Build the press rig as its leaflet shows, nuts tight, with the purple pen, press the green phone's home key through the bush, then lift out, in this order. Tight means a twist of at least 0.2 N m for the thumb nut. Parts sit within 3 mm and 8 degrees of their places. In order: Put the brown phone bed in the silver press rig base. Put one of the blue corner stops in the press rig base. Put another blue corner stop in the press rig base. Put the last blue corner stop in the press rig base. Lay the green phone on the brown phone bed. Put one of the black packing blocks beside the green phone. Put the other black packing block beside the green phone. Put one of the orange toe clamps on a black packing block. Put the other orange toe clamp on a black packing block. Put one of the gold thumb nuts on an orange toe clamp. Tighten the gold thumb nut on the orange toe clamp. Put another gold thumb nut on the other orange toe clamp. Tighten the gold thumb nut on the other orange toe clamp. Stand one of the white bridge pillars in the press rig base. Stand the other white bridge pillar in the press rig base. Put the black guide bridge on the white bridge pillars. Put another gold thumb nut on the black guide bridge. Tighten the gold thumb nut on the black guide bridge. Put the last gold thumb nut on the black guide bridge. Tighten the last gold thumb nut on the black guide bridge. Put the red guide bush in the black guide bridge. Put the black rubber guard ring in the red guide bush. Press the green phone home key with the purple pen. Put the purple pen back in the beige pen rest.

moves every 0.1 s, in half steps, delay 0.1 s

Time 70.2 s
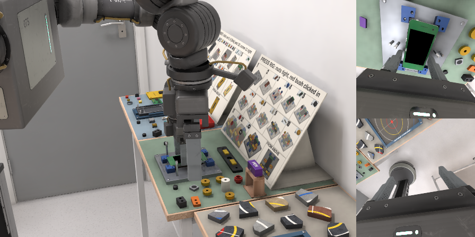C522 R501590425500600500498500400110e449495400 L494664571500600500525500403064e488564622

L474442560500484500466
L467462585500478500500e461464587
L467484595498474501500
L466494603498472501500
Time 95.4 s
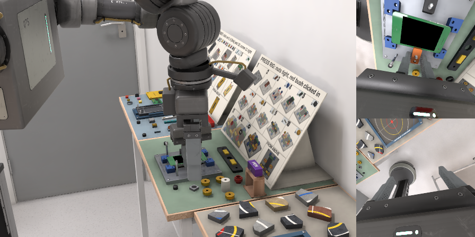C522 R501590425500600500498500400110e448495400 L501665560500600500597500525026e492564611

L503464535500490500500
L505468568500478500500
L505480600500470500500
L505488617500464500500e460486602
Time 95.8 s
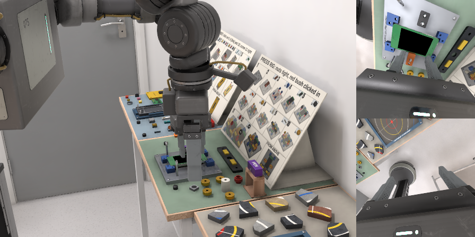C522 R501590424500600500498500400110e448495400 L502659572500600500593500538050e488560623

L506490619498464501500e455484599
L506490619500464500500e450482595
L505488617500464500500e445484591
L505486617500464500500e444486582
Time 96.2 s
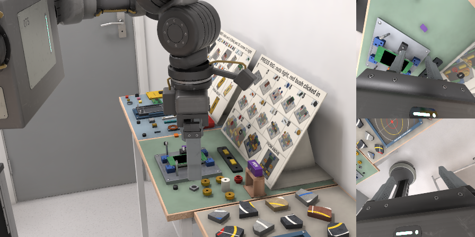C522 R501590425500600500498500400110e449495400 L503657596500600500580500560050e478556643

L506486619500464500500e442486576
L506488621500464500500e441486569
L504490623500464500500
L509490622500462500500
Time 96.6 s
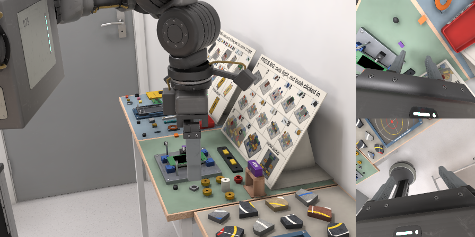C522 R501590425500600500498500400110e449495400 L504654621500600499562500578050e466554657

L510488621500462500500
L511488618501464502500
L510490616503464500500
L508492615502464499500e468492523
